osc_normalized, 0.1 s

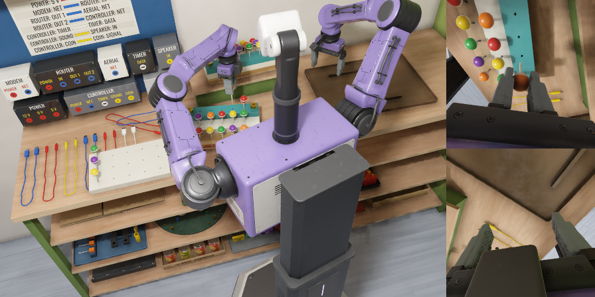R 441 -440 170, 0 0 -100, -90 -44 0, 94. L 519 -73 182, -1 0 -100, 68 -73 -1, 24. Base. Camera -591 426 1159, 64 -25 -73, -46 -89 -9

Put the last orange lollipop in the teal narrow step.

[0.000, 0.000, 0.000, 0.000, 0.000, 0.000, -1.00, -0.002, -0.001, -0.009, 0.000, 0.000, 0.000, 0.61, 0.000, 0.000, 0.000]
